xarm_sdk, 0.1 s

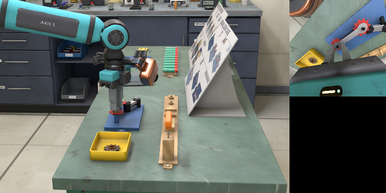R 607 128 72, 0 0 -100, 43 90 0, 22. Camera 786 -1182 556, -6 94 -33, 100 6 -1
arm.set_servo_cartesian([607.3, 128.2, 71.9, -179.8, -0.1, 154.3])
arm.set_gripper_position(172)

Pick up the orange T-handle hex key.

arm.set_servo_cartesian([607.4, 127.8, 74.9, -179.8, 0.0, 154.4])
